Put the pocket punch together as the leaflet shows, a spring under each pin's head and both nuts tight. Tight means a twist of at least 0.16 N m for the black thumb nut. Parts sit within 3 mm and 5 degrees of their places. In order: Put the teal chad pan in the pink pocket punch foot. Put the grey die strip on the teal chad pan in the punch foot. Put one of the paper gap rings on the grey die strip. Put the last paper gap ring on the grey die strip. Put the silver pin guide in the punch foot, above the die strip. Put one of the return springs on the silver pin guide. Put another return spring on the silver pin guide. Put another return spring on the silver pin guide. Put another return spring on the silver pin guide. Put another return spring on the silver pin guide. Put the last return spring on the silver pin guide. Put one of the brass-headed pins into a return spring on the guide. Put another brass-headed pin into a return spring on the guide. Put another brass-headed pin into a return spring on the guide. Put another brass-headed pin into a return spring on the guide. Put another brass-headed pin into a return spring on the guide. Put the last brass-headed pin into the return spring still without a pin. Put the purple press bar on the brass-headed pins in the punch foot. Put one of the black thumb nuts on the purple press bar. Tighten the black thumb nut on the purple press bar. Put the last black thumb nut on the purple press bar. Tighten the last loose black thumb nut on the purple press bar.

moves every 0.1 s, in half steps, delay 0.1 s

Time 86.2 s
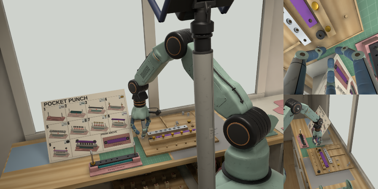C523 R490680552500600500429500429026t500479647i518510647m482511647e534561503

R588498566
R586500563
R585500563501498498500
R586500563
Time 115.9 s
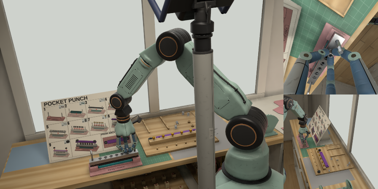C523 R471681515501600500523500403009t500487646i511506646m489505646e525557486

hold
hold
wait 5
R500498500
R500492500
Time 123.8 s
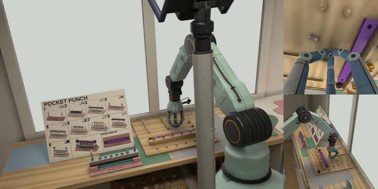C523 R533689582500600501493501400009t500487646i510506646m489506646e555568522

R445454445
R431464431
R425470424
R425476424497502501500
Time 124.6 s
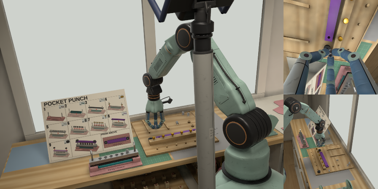C523 R504674553500600500492500400009t500487646i510506646m489506646e544554502

R427474425
R427476425
R425478424
R427480425
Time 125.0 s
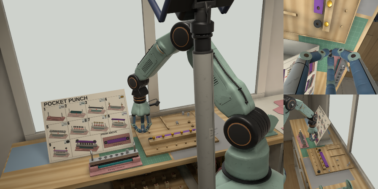C523 R487669536500600500492500400009t500487646i510506646m489506646e539551493

R427480425
R426494427499502502500
R430512433
R446534448
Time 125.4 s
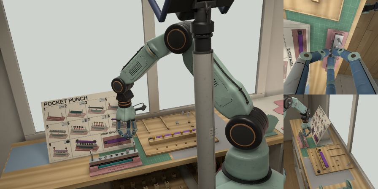C523 R471666520500600501491501400009t500487646i510506646m489506646e532551485

R469550466
R484552481
R494542493i492497497m508495496
R498522499
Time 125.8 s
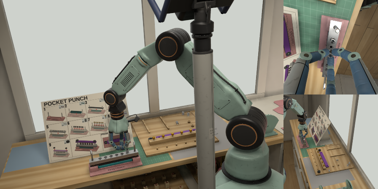C523 R464676513500600500491500400009t500487646i510506646m489506646e524556484

R502508501500500500500
R502500501
hold
Ri492495495
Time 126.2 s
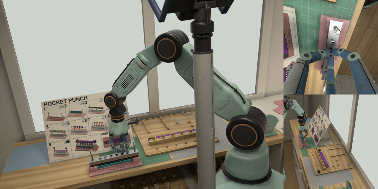C523 R464678513500600500491500400009t500488646i510506647m488506646e523558485

R500504500
R503508499501500498500
R503508499
R500506500
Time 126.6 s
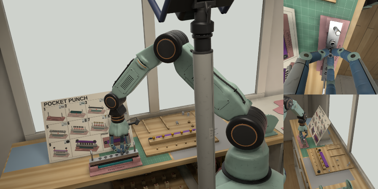C523 R465679513501600500491500400009t500487646i510505646m488506646e523558485

R500508500
R500508500
hold
hold
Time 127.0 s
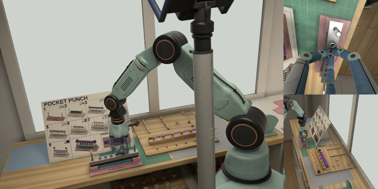C523 R465681513501600500491500400009t500487646i510505646m488506646e522559485

hold
Rt500503499i496498498m504498498
Rt500499500i499500500m501500500
Rt500498500i502501500m498501500
Rt500496500i503502500m497502500
hold
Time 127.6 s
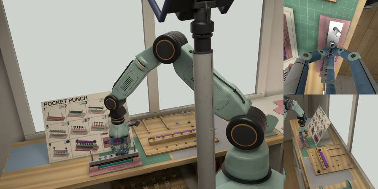C523 R465681513501600500491500400012t500486646i511506647m487507647e522559485

Rt500499500i503502500m498501500
hold
Rt500499500
hold
R500498500
R500486500
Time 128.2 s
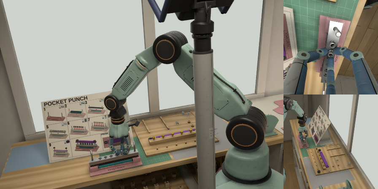C523 R465681513501600500491500400018t500483646i515508647m485508647e522559485

R500466500
R508446507
R523430522500502500500
R542438541500504500500
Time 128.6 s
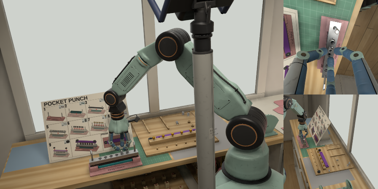C523 R465674514501600501491501400019t500482646i515508647m485508647e525556484

R558458560500504500500
R569482569
R577502570501504498500
R579512567501504498500
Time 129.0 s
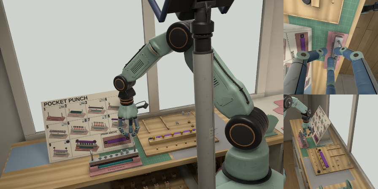C523 R477664525500600500489500401019t500482646i515508647m485508647e535550486

R578514564
R577514560500504500500
R581514555
R588516553501504498500
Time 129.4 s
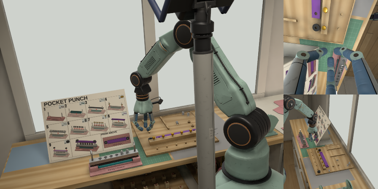C523 R495667539500600500486500401019t500482646i515508647m485508647e542549492

R588516549503504499500
R590518545
R589516541501502498500
R591514541501504498500
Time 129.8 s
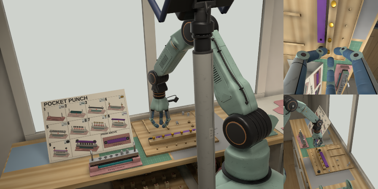C523 R514670550500600500484500401019t500482646i515508647m485508647e550548497

R595514543500504500500
R596514541500504500500
R594514540501504498500
R593514538501504498500
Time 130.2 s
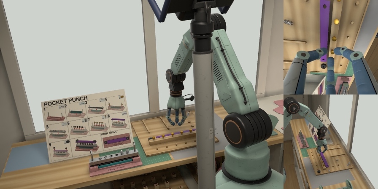C523 R535674559499600500481500402019t500482646i515508647m485508647e559549503

R594514539
R594516540501504498500
R589518541
R579522534503502499500
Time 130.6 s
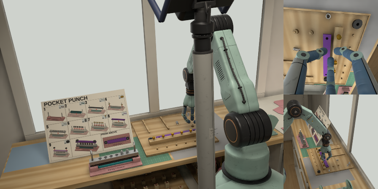C523 R556677568500600500478500402019t500482646i515508647m485508647e567551509

R565522526503502499500
R549524518501502498500
R530526512
R515524506500502500500
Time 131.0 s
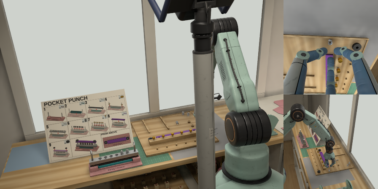C523 R571682574500600501477500403019t500482646i515508647m485508647e574555515

hold
hold
hold
hold
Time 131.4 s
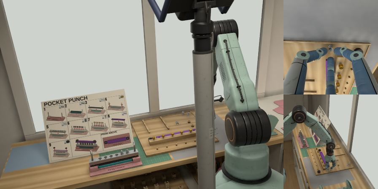C523 R573685574500600500476500403019t500482646i515508647m485508647e575557517

R500504500
R500522500
R501536503
R501532503
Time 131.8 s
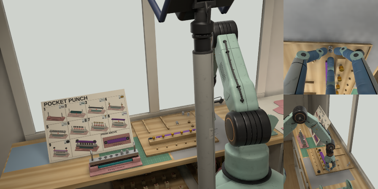C523 R573688574500600500476500403019t500482646i515508647m485508647e575558518

R500520500
R500508500
hold
R500500500
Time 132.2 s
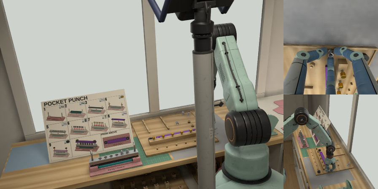C523 R573692575500600501476500403019t500482646i515508647m485508647e575561520

hold
Rt500504500i495498500m505498500
hold
Rt500504501i495497500m505497500
Rt500504501i495497500m505497500
Rt500501499i497498498m503498498
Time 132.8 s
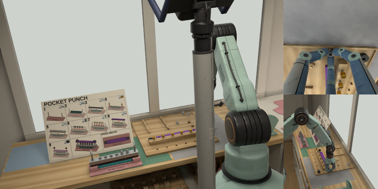C523 R573692575500600501476501403011t500486647i511507647m489507647e575561520

Rt500504497i493496496m507496496
R500502500t500506496i491495494m509495494
Ri492495495m508496495
hold
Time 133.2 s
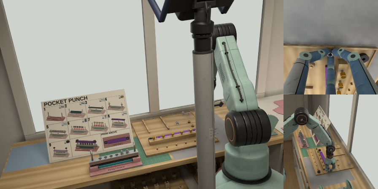C523 R573692575500600500476500403008t500486646i510506646m490506646e575561520

R500496500i493495496m507496496
R498476499
R491456494
R466444484
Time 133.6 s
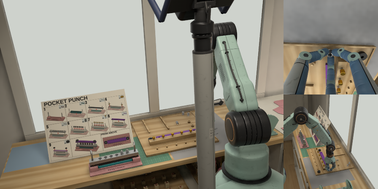C523 R573688575500600501476501403008t500486646i510506646m490506646e575560519

R438444472498498499500
R419460465
R410480461
R406490461
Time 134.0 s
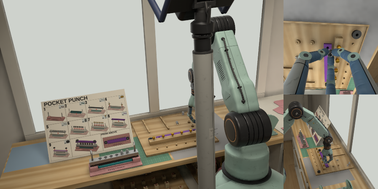C523 R558678568501600500477500403008t500486646i510506646m490506646e569552511

R402490460
R400488459
R400486459
R400486459i494495496m506495496
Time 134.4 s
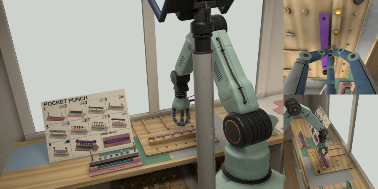C523 R536676559501600500477501403008t500486646i510506646m490506646e560550505

R400486459
R402488460
R401488457
R404490454
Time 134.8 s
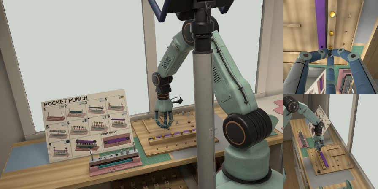C523 R514673551501600500477501403008t500486646i510506646m490505646e550550500

R408490450499498502500
R412490447
R413490443t500507496m506496497
R412488436
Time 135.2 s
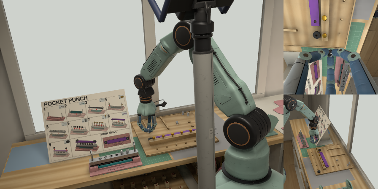C523 R494671540501600500478501403008t500486646i510506646m490505646e541551494

R413486432
R416488431
R420490431
R423496434
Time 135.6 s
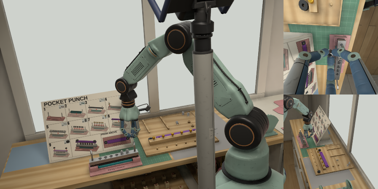C523 R475668525501600500478501403008t500486646i510506646m490506646e533552488

R427506436
R442526451
R460540466t500507497i495495497m506495497
R479544483
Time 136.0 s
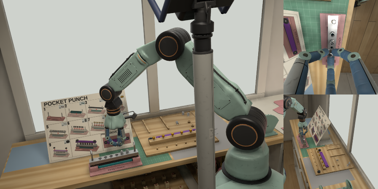C523 R460671512501600500478500403008t500486646i510506646m490506646e524556483

R494536493
R501520498
R500506500
hold
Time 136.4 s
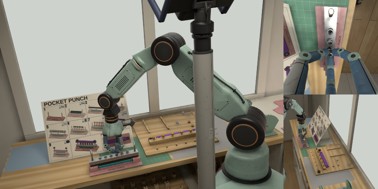C523 R458678511500600500478500403009t500486646i510506646m490506646e520560483

hold
Rt500506498i492496496m508496496
R499504502
R498508504501498498500
R499508502
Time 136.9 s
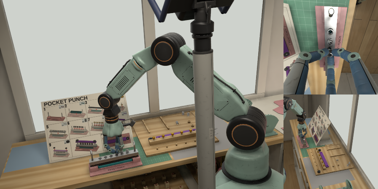C523 R458678511500600500478500403008t500486646i509506646m490506646e520560483

R500508500
R500508500
R500506500
R500506500
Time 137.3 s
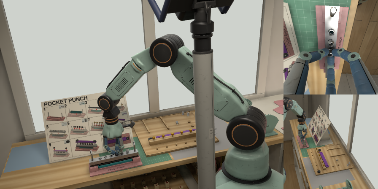C523 R458680511501600500479500402008t500486646i509506646m490506646e519561484

R500506500
R500504500
hold
hold
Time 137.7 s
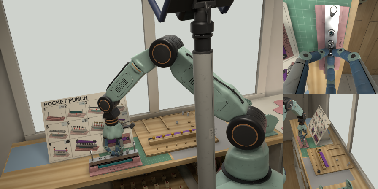C523 R458681511501600500479501402008t500486646i509506646m490506646e518562484

Rt500503499i496498498m504498498
Rt500499500i499500500m501500500
Rt500498500i502501500m498501500
Rt500496500i503502500m497502500
hold
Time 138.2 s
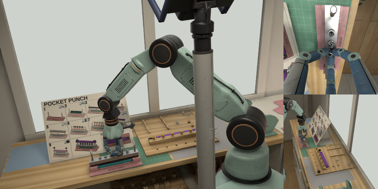C523 R458681511501600500479501402011t500484647i510507647m489507647e518562484

Rt500499500i503502500m497502500
Ri503501500
Rm498501500
hold
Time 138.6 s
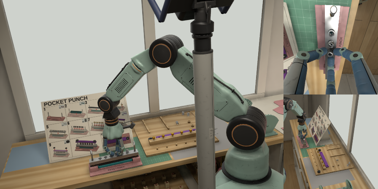C523 R458681511501600500479501402018t500482647i514509646m486509647e518562484

R500498500
R502486501500502500500
R504464502
R515450517500504500500
R533448541500506500500
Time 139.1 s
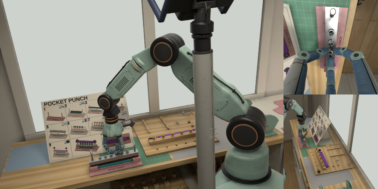C523 R459677511501600500478501403019t500482647i515509646m485509647e520560483

R548462563500508500500
R555484577500510500500
R559500582501508498500
R562506586501508498500
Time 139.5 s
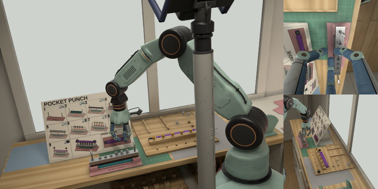C523 R468669524500600500472500404019t500482647i515509646m485509647e528555487

R565506585500510500500
R566506583500510500500
R566506581503508499500
R566506581503508499500
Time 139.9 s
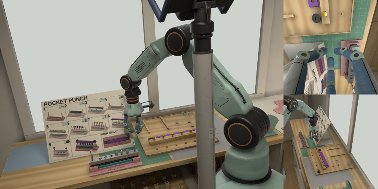C523 R483670542500600500465500406019t500482647i515509646m485509647e534556496

R566506583500510500500
R564506582500510500500
R566508583503510499500
R567510584503510499500
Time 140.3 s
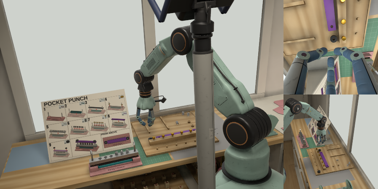C523 R498672561500600500459500409019t500482647i515509646m485509647e541558505

R567510584500508500500
R569510584500508500500
R570508583503510499500
R568506582503510499500
